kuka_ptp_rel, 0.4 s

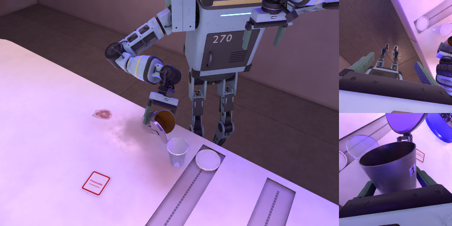R joints 20 65 -24 131 18 -88 -144, 420 -423 144, 61 -39 -69, -1 -88 48, 93. L joints 126 7 -82 86 117 -102 83, 365 -27 432, 0 0 -100, 0 -100 0, 110. Torso joints 513. Camera 1053 -491 857, -69 13 -71, 19 98 0

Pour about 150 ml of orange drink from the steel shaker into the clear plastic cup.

R: PTP_REL {A1 3.43, A2 -2.09, A3 -1.91, A4 -1.03, A5 0.40, A6 -3.36, A7 -2.90}
R: GRIP(83.4)
